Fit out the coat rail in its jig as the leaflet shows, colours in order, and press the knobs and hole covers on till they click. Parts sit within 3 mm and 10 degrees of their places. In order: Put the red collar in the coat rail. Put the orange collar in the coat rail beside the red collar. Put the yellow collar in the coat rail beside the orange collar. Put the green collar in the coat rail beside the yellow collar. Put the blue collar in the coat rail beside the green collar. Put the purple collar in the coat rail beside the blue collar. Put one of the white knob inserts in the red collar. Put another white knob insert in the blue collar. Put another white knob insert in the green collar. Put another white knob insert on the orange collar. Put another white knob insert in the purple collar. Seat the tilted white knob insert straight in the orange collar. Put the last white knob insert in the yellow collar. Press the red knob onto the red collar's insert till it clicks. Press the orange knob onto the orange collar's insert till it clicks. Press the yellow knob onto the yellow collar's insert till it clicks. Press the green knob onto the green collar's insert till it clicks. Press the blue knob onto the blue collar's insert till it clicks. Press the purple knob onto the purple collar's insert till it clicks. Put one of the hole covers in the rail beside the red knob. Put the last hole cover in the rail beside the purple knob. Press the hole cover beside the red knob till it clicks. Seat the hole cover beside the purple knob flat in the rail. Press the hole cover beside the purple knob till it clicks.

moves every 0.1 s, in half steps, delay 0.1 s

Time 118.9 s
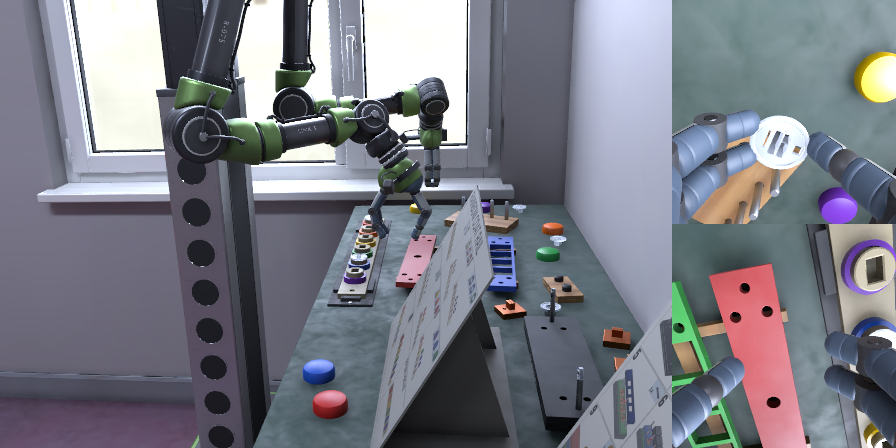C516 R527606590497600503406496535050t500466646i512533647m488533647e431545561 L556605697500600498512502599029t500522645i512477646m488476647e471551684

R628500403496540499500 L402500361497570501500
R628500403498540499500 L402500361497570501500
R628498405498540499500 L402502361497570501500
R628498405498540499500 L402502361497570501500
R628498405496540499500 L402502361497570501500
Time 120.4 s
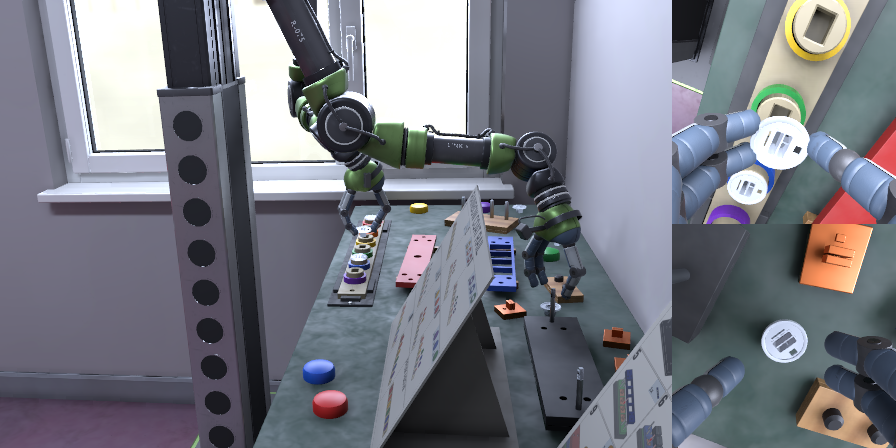C516 R589621544498600503455497589050t500466646i512533647m488533647e499545570 L508615626496600500599504512029t500522645i512477646m488476647e478548708

hold
hold
hold
hold
Lt500492498i500506499
R497502501 L497504501497498501500
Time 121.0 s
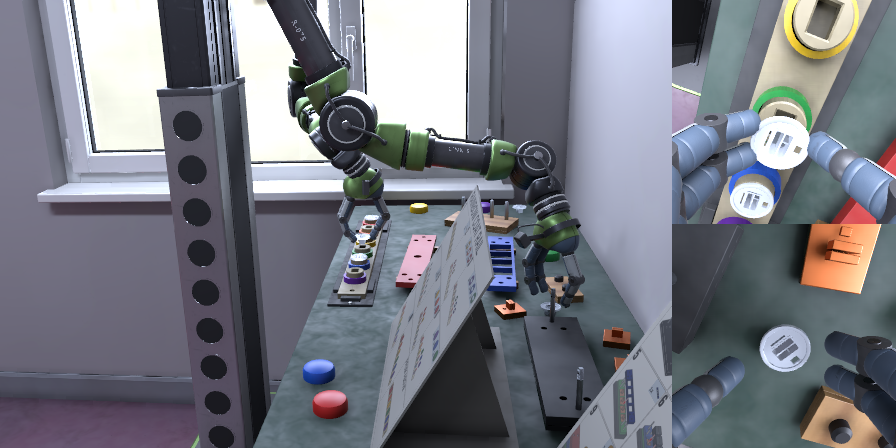C516 R589624544499600502457497590050t500466646i512533647m488533647e500544570 L508617625496600500600504509029t500522645i512477646m488477647e479548708

R497506501 L497508501494494500500
R497508501 L497512503492492499500i500505499
R498510499 L497512501492492499500
R498512499 L499510502t500493498m500508498
R498514499 Lm500507498
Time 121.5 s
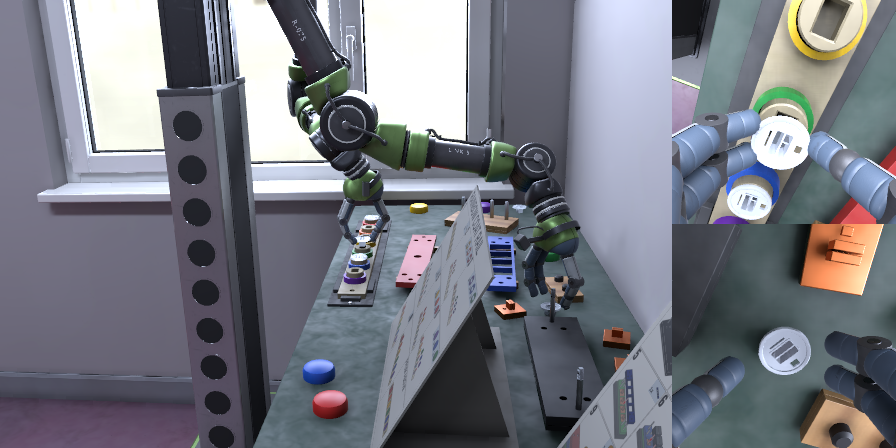C516 R589625544499600502457497590050t500466646i512533647m488533647e500544570 L507619626496600496599504512029t500523645i512477646m488477647e478548709

R498514499 L499506502
R498514499 Li500504499
R497514501 L497504501
R497514501
R497512501
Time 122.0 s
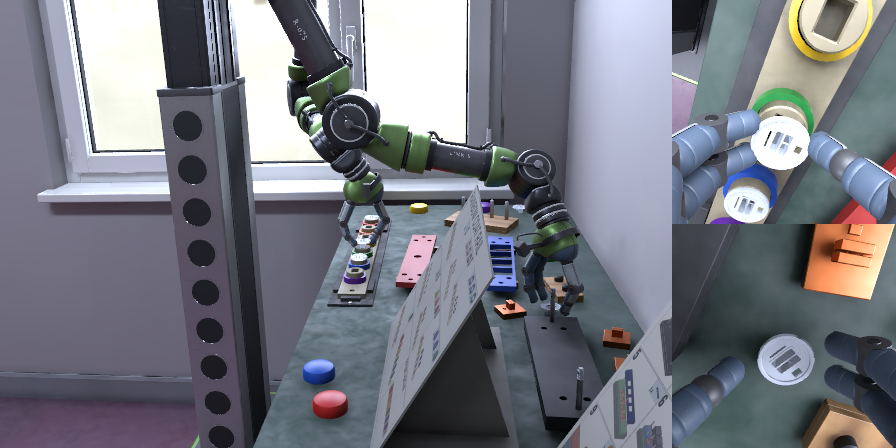C516 R589628544499600503457497590050t500466646i512533647m488533647e501543570 L508620626496600495599504513029t500523645i512477646m488477647e478548710

R498508499
R500504500
hold
hold
hold
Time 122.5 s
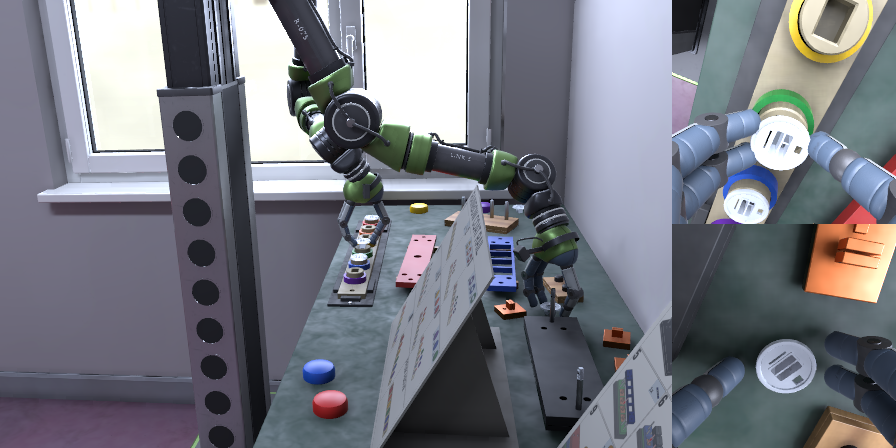C516 R589630544499600502457497590050t500466646i512533647m488533647e502543570 L508620626496600495599504513029t500523645i512477646m488477646e478548710

hold
hold
hold
R497496501
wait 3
L498494499
L498488499
L498484499
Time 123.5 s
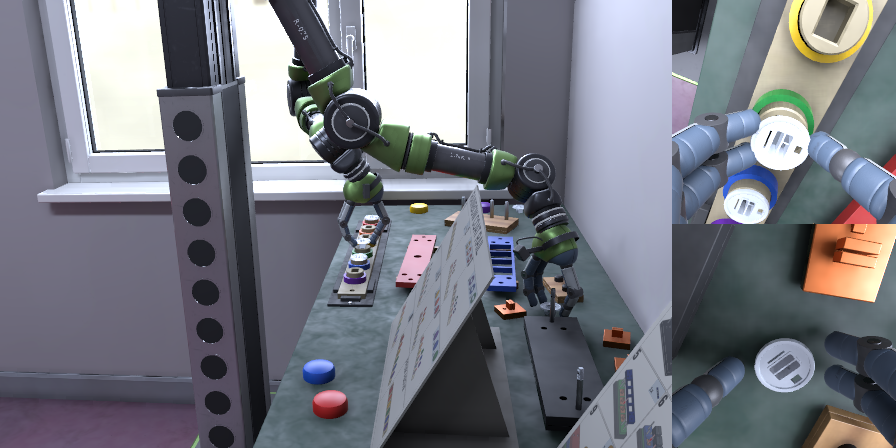C516 R589630544499600502457497590050t500466646i512533647m488533647e502543570 L508620626496600495599504513029t500523645i512477646m488477646e478548710

L498482499
L498486499
hold
hold
hold
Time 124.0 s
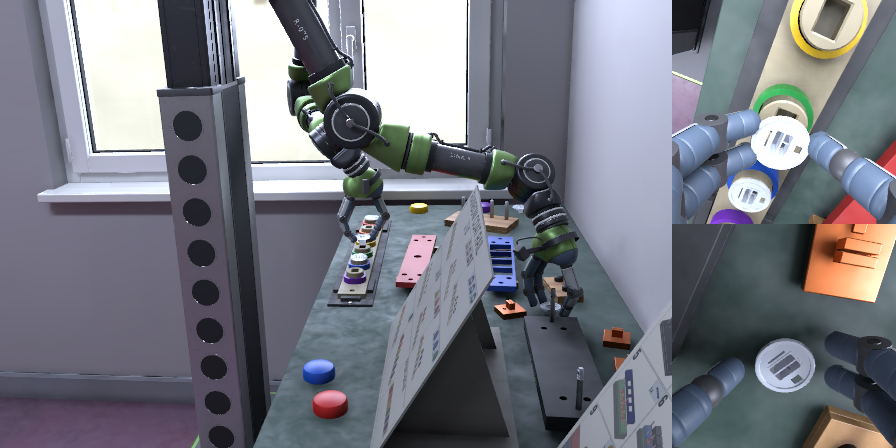C516 R589630544499600502457497590050t500466646i512533647m488533647e502543570 L507617625496600495599504513029t500523645i512477646m488477646e478548710

hold
L499504502
L499508502503500499500
L499512502
L497512501
L497510501
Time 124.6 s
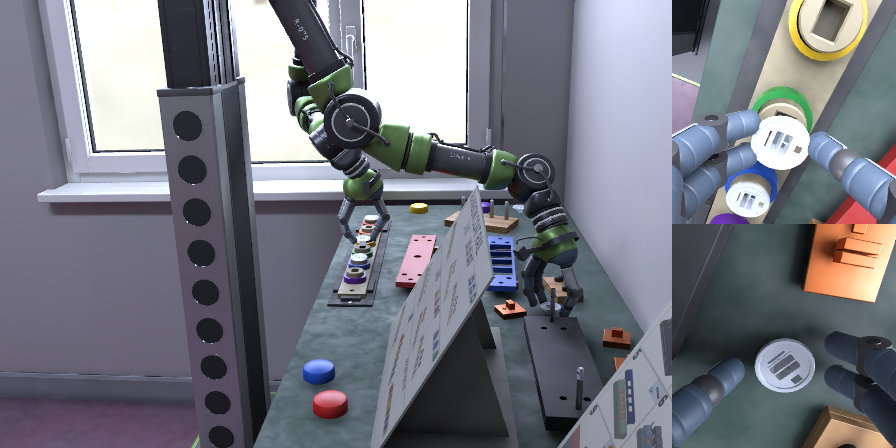C516 R589630544499600502457497590050t500466646i512533647m488533647e502543570 L508619626497600496599504513029t500523645i512477646m488477646e478548710

L498508499
L498506499
hold
hold
hold
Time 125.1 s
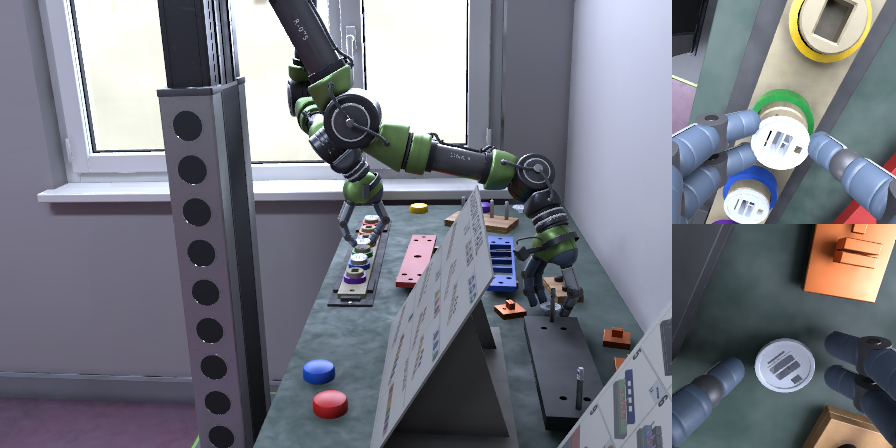C516 R589630544499600502457497590050t500466646i512533647m488533647e502543570 L508620626497600496599504513029t500523645i512477646m488477646e478548709

L499494502
L499488502
L497484501
L497482501
L498486499
hold
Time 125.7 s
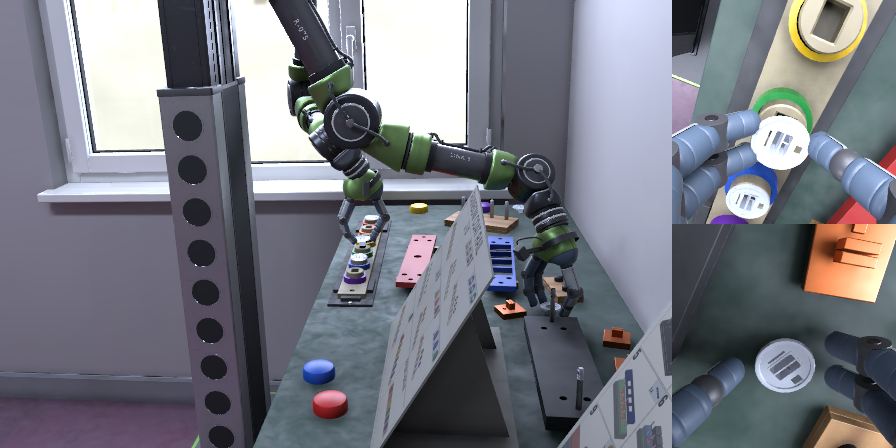C516 R589630544499600502457497590050t500466646i512533647m488533647e502543570 L508618626497600496599504513029t500523645i512477646m488477646e478548710

hold
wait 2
L497502501
L497506501
L497510501
L497514501i500505498m500508497
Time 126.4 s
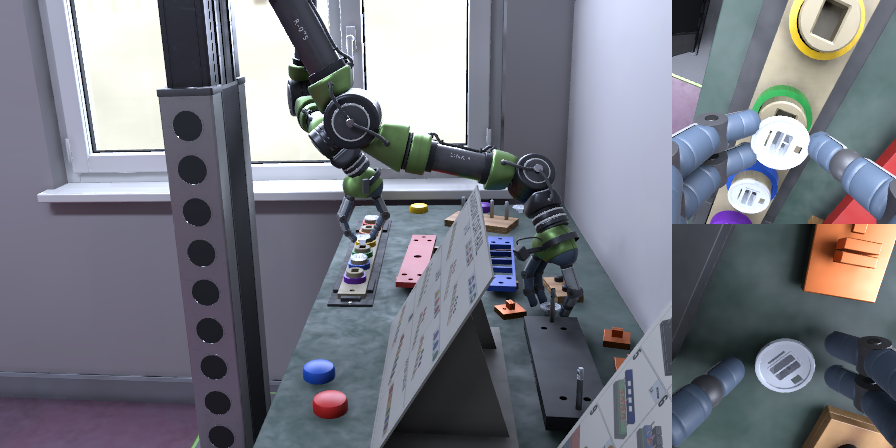C516 R589630544499600502457497590050t500466646i512533647m488533647e502543570 L508617626497600496599504513029t500523645i512477646m488477646e478548710

L500512500
L500510500
L500506500
L498506499t500491498i500506499m500509498
Lt500490497i500507498m500510497
